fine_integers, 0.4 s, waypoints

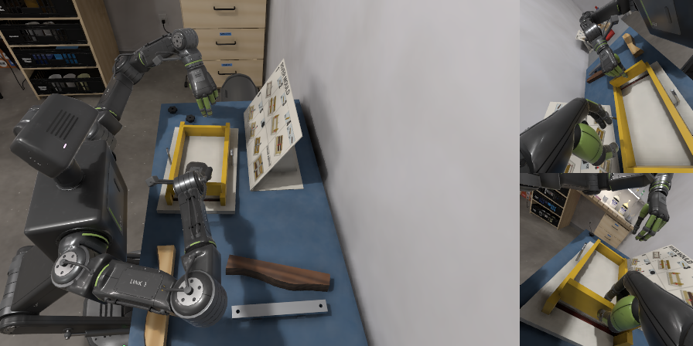R 321 54 99, -1 17 -99, 27 95 16, 1, tips 15 35 124, 16 56 126, 6 45 63, -10 43 55, -22 42 51. L 395 287 214, 17 2 -98, -12 99 0, 33, tips 15 -23 125, 24 -70 125, 7 -71 125, -10 -40 65, -21 -39 59. Base. Camera 338 -615 946, 18 61 -77, 97 -24 4
32104,5422,9851,-4246,-30658,-2628,74,1516,3478,12418,1593,5608,12575,637,4496,6259,-996,4329,5548,-2182,4169,5099,39458,28697,21364,-1812,29620,136,3260,1514,-2291,12459,2367,-7044,12535,651,-7059,12523,-958,-4033,6545,-2087,-3870,5932,0,0,0

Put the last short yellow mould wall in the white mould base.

32100,5384,9127,-4238,-30738,-2797,0,1789,5227,11749,1904,3889,11940,632,4444,6280,-1029,4276,5559,-2111,4083,5166,39447,28665,21393,-1809,29617,145,3271,1507,-2312,12495,2380,-7051,12559,649,-7065,12520,-961,-4034,6507,-2064,-3871,5934,-7,24,2
